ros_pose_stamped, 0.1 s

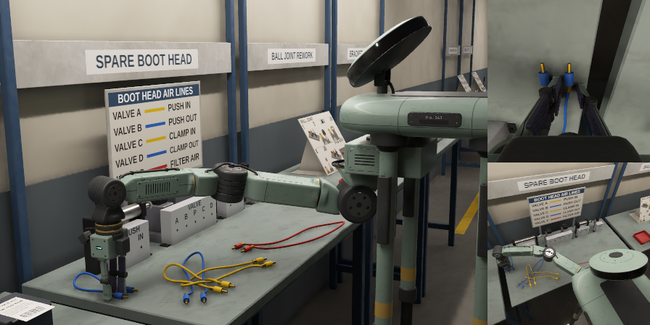R 658 535 19, 1 0 -100, -8 100 0, 27. Base. Camera -280 1595 576, 47 -87 -18, -88 -47 -2
pose: {position: {x: 0.6583, y: 0.5350, z: 0.0185}, orientation: {x: -0.038, y: 0.999, z: 0.001, w: 0.003}}
gripper: {position: 0.0271}
base: {forward: 0.0000, left: 0.0000, turn_left: 0.000}

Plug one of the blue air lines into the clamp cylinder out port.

pose: {position: {x: 0.6583, y: 0.5350, z: 0.0175}, orientation: {x: -0.038, y: 0.999, z: 0.001, w: 0.003}}
gripper: {position: 0.0001}
